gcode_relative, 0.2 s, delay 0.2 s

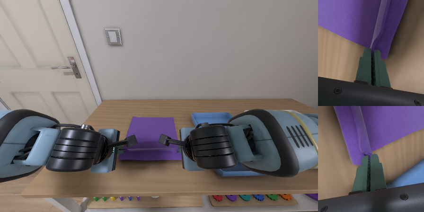R 502 -85 832, 57 8 -82, 82 1 58, 2. L 498 146 829, 57 -6 -82, -82 -1 -57, 3. Base. Head 0 32. Camera 248 0 1179, 85 0 -53, 0 -100 0

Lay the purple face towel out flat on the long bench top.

T1 G91 G1 X-13.7 Y-0.2 Z-15.1 A0.3 B1.5 C0.0 S0.0
T2 G91 G1 X-13.7 Y0.2 Z-14.9 A-0.1 B0.8 C0.0 S0.0
